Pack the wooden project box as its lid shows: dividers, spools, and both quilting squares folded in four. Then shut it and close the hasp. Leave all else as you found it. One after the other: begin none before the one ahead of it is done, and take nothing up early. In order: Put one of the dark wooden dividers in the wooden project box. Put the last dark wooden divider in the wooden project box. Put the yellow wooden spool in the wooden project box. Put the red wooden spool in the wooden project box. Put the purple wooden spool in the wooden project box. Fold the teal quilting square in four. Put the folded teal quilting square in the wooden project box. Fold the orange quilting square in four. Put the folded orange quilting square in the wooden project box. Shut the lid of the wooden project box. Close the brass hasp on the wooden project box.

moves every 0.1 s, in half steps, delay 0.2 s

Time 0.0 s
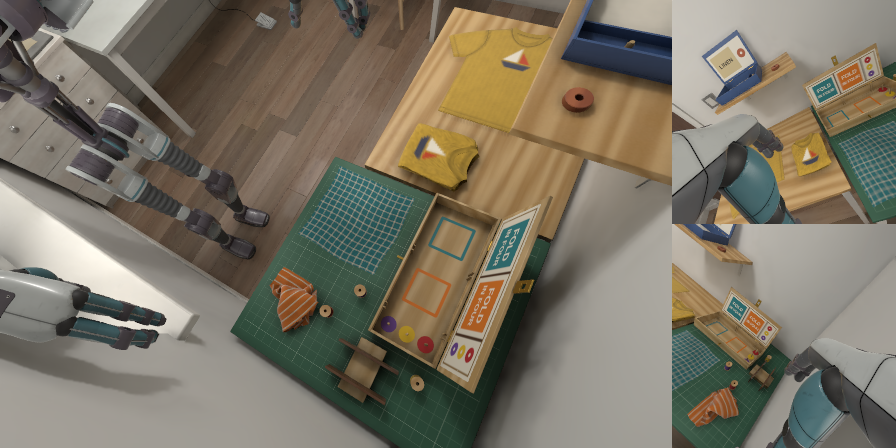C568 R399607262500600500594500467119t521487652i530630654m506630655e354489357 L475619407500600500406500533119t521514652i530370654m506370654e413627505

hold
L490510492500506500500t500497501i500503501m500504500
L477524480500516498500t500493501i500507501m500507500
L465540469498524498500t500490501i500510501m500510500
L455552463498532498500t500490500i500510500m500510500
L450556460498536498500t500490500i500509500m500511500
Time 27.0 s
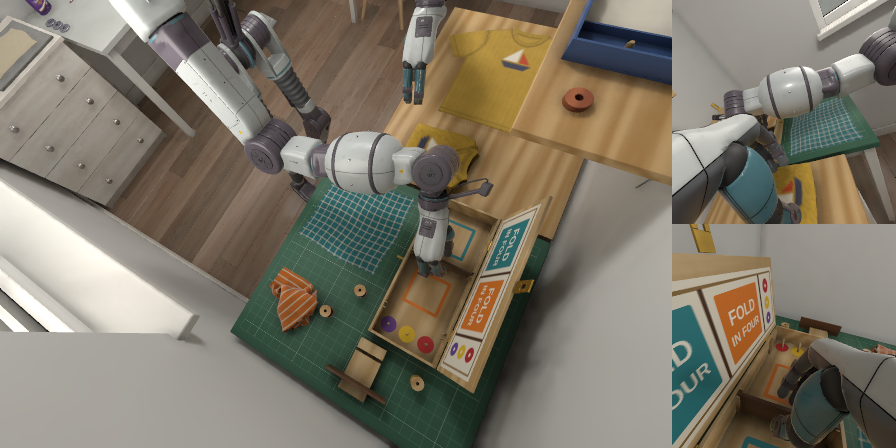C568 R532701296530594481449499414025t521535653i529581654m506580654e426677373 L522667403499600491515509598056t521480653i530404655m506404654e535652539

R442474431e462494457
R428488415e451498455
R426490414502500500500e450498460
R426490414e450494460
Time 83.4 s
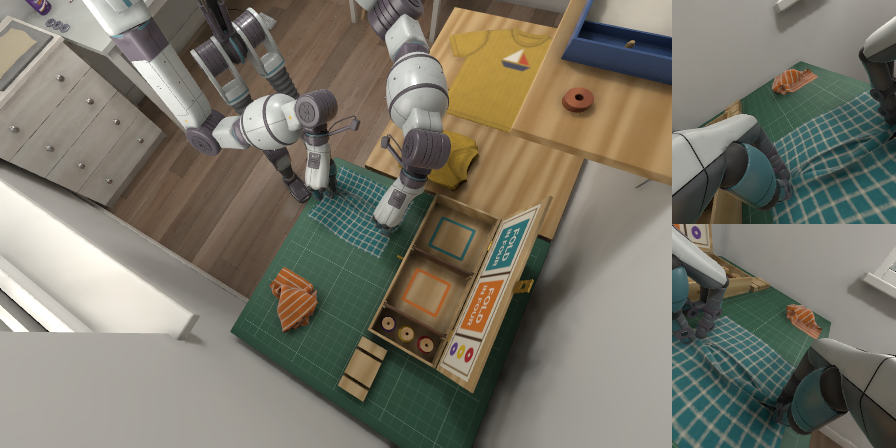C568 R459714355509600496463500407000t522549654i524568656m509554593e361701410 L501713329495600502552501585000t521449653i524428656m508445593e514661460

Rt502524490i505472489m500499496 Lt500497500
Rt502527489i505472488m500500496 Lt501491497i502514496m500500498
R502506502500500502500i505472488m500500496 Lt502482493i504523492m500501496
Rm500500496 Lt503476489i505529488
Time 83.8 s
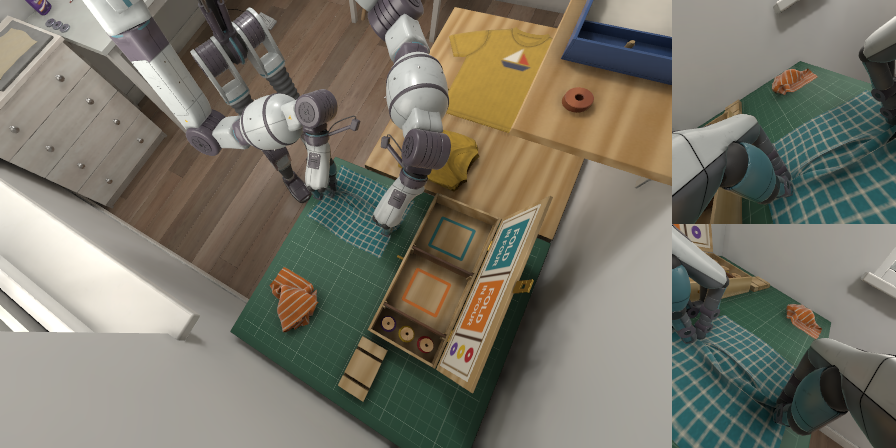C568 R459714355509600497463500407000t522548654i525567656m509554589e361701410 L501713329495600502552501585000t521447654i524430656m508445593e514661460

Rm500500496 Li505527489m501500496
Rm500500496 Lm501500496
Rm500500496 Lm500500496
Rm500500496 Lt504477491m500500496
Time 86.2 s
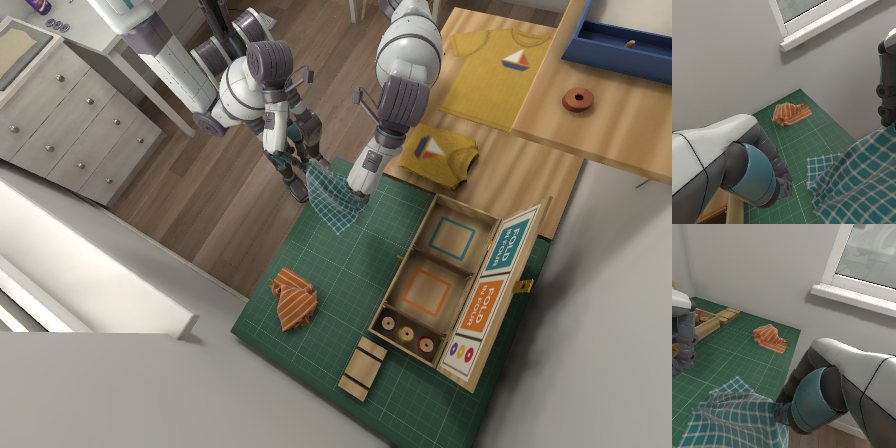C568 R445683363527595485451500413000t522549654i525567656m509556579e361704430 L487683339491599505549500587000t520448653i526435655m509445583e521656466

Lt503487496i502515495
Lt502500500i499500500m500500502
Lt502500500m500501506
Lm500501507
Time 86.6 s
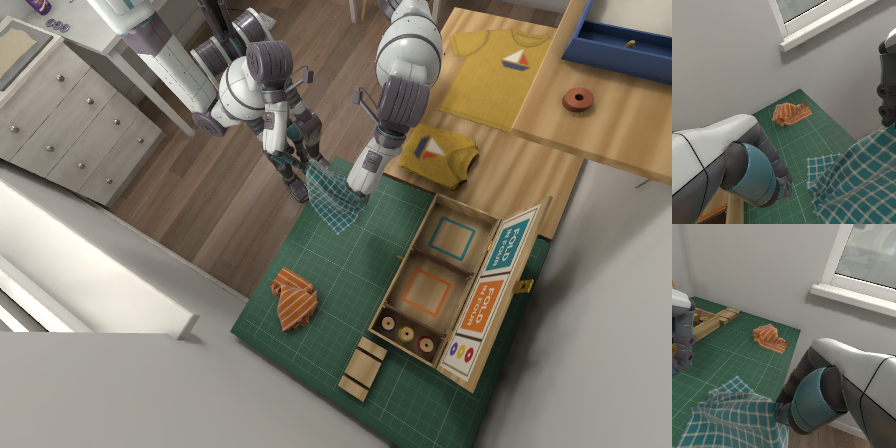C568 R444684363527595485451500413000t522549654i525567656m509556579e361704430 L487684339491599505549500587000t520449654i526435655m509445583e521656466

Lt502495499i500505499m500500506
Lt502493498i501506498
Lt503487496i502513496m500499500
Lt503483494i503517494m500500496
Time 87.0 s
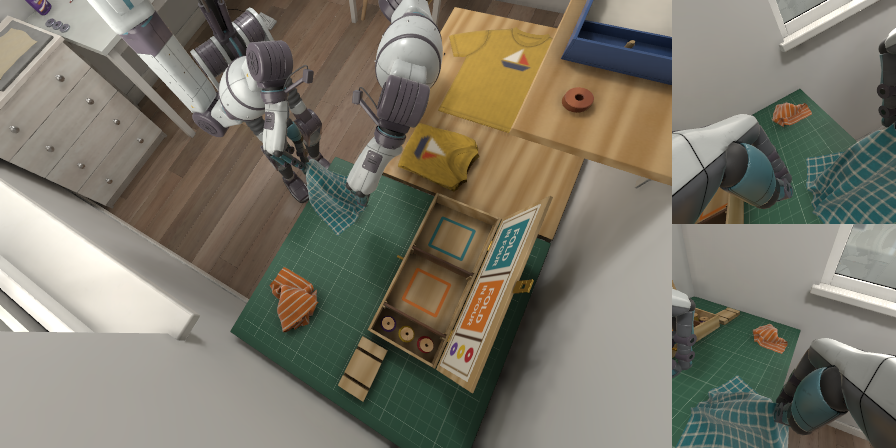C568 R444684363527595485451500413000t522549654i525567656m509556579e361704430 L487684339491599505549500587000t520450654i525434655m509446590e521656466

Lt503485494i502516494
Lt503495498i501506498m500500496
Lt503493498i501507498m500500499
Lt504479492i504521491m500500499
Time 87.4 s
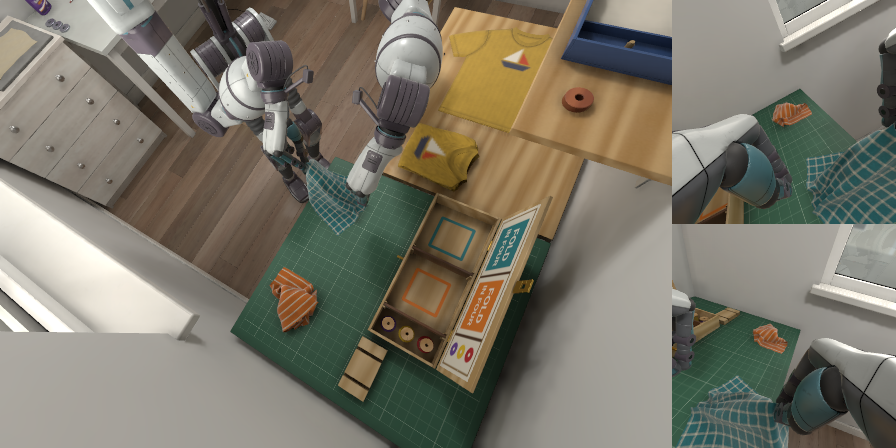C568 R444684363527595485451500413000t522549654i525567656m509556579e361704430 L487684339491599505549500587000t519449653i525435655m509446586e521656466

Lt504478492i504521491m500500497
Lt504483494i503517494
Lt505478492i504520492m500499497
Lt504482494i503518493m500499498
Lt503499500i500499500m500500502
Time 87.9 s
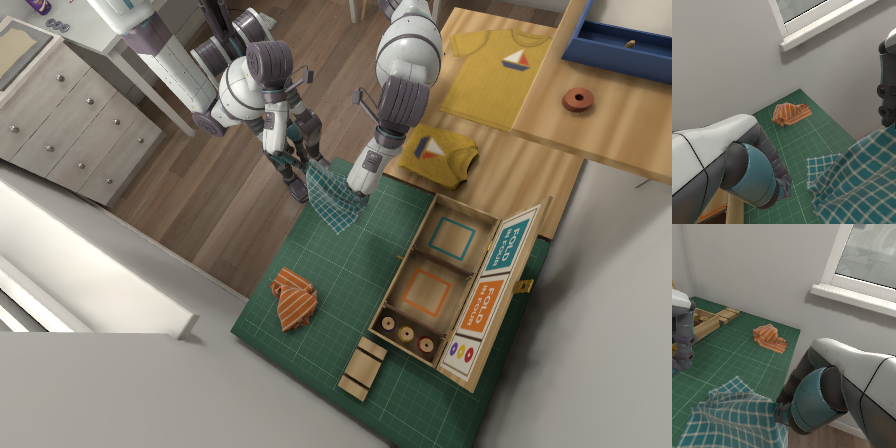C568 R444684363527595485451500413000t522549654i525567656m509556579e361704430 L487684339491599505549500587000t519449653i525437655m509445583e521656466

Lm500501506
Lt504486495i502513495m500501506
Lt505478492i504523491m500500501
Lt505476491i505525490m500500496
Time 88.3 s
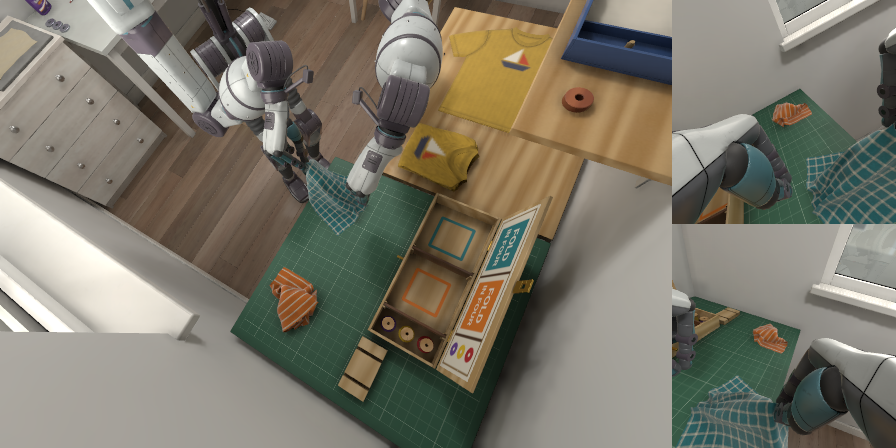C568 R444684363527595485451500413000t522549654i525567656m509556579e361704430 L487684339491599505549500587000t519449653i525434655m509446587e521656466

Lt505479492i504522491m500500496
Lt504485495i502515495m500500496
Lt504489497i502510497m500499499
Lt504490497
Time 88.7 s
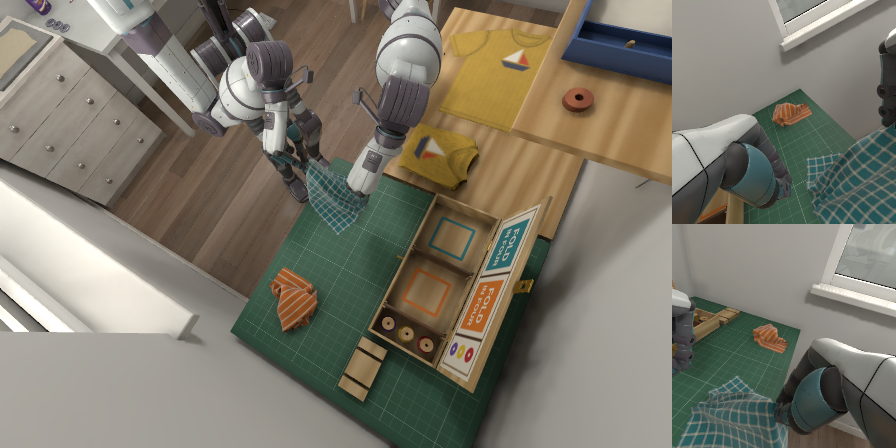C568 R444684363527595485451500413000t522549654i525567656m509556579e361704430 L487684339491599505549500587000t518448653i525436655m509446583e521656466

Lt503497499i500503499m500500503
Lt503498500i500502500m500501505
Lt503494498i500505498m500501506
Lt504490497i502510497m500500502
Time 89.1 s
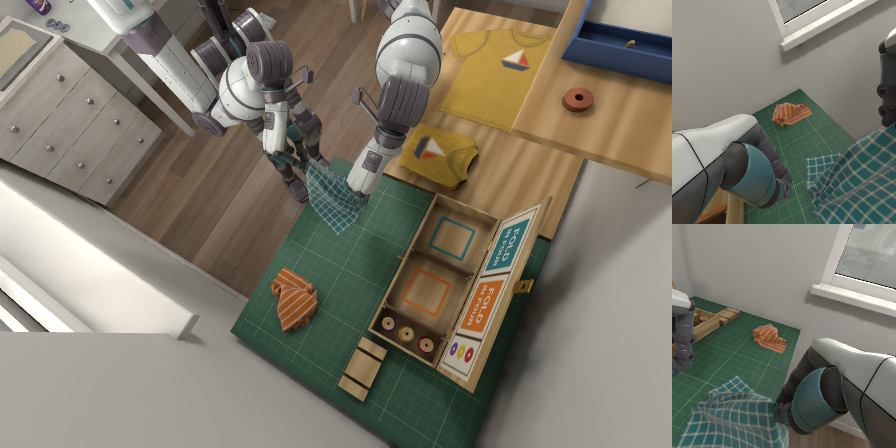C568 R444684363527595485451500413000t522549654i525567656m509556579e361704430 L487684339491599505549500587000t519450653i525434655m509446585e521656466

Lt503498500i499500500m500500502
Li500499501m500500502
L498506502501500504500t503499500i500499501m500500503
L495524503505500515500t502505500i499495501
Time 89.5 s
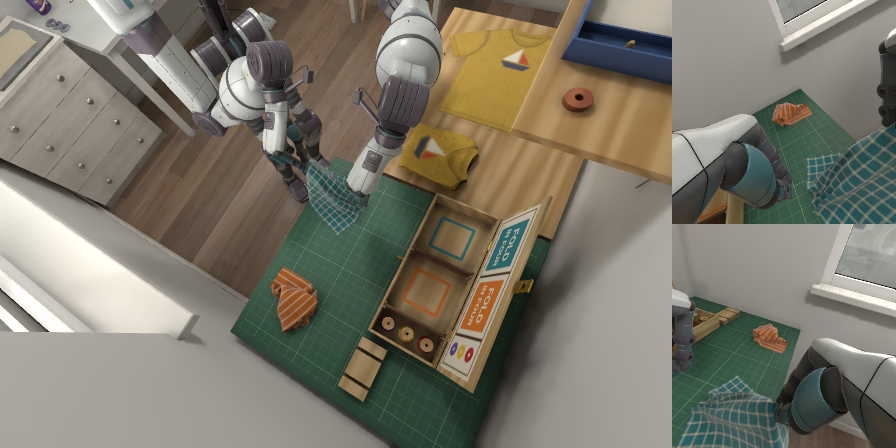C568 R444684363527595485451500413000t522549654i525567656m509556579e361704430 L487684339491599505549500587000t519450654i525434655m509446589e521656466

L491540506510502528500t502513500i498485501m500500502
L489550506513502534500t502513499i498485499m500500502
R502500500 L491550506513500534500t500511500i498487499
L489552506512500534500t500506500i500494499
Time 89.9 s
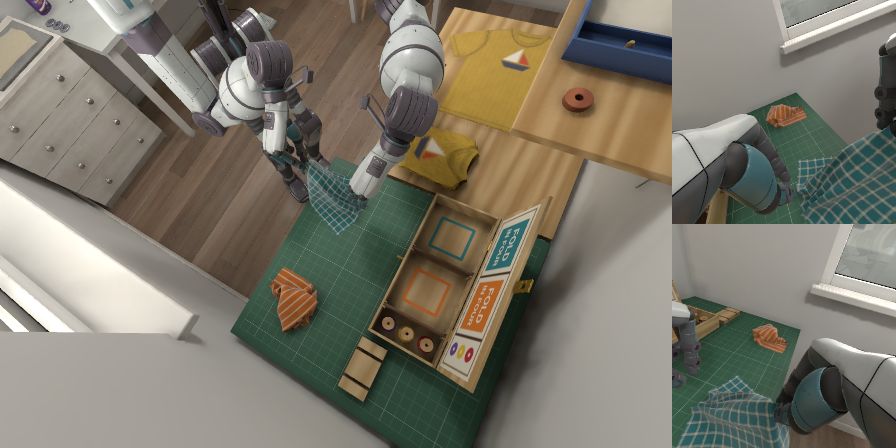C568 R444684363527595485451500413000t522549654i525567656m509556579e361704430 L485690341474596512549503587006t522460654i523423656m509446592e518660466

L487550507511500530500i500498500
L485546507509502525500
L483542508506502517500
L483536508504500507500
